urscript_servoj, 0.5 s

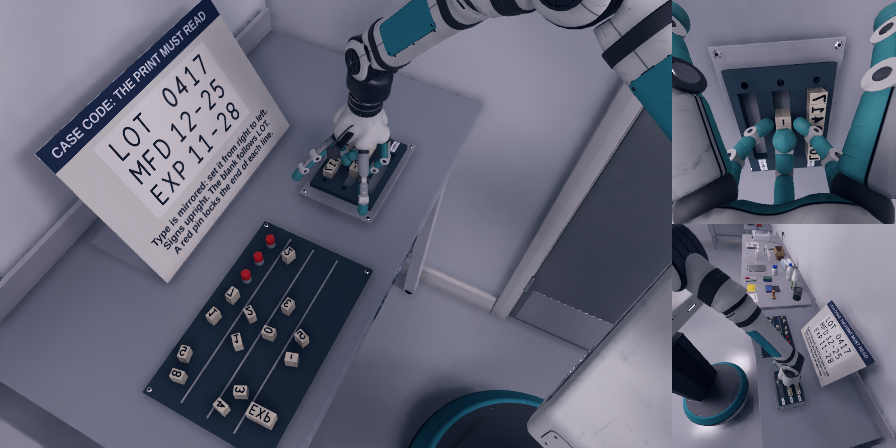R joints 4 60 82 10 39 25, 670 -18 36, 1 10 -99, 80 -60 -5, 91, tips 0 -119 127, 112 -36 129, 12 17 147, 13 -17 94, -21 -7 146. Torso joints 855. Base. Camera 194 454 849, 41 -37 -83, -66 -75 0
servoj([0.0739, 1.0437, 1.4275, 0.1671, 0.6724, 0.4367])
rq_move(109)
set_thumb([0.000, -0.119, 0.127])
set_index([0.112, -0.036, 0.129])
set_middle([0.012, 0.017, 0.147])
set_ring([0.013, -0.017, 0.094])
set_little([-0.021, -0.007, 0.146])
set_torso([0.855])
set_base([0.000, 0.000, 0.0000])

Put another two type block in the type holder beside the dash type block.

servoj([0.0665, 0.9916, 1.4557, 0.1605, 0.6988, 0.4215])
rq_move(107)
set_index([0.112, -0.037, 0.129])
set_middle([0.013, 0.018, 0.147])
